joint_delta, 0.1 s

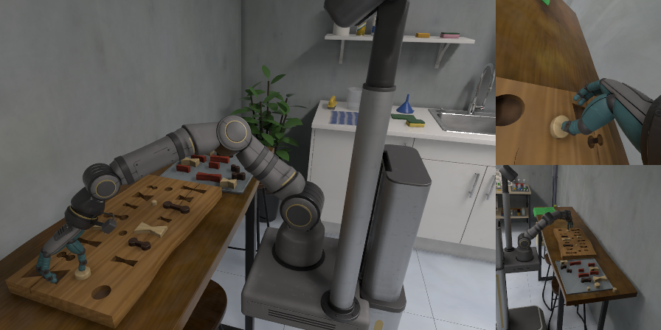R joints 4 43 54 77 -37 40 5, 525 330 59, 0 0 -100, 67 74 0, 43, tips 12 11 105, 20 66 105, 6 67 105. Torso joints 590. Base. Camera 1 746 580, 24 -87 -43, -96 -27 1

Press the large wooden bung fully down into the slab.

R502493498503501500507499t500502500i500499500m500499500 B500500500
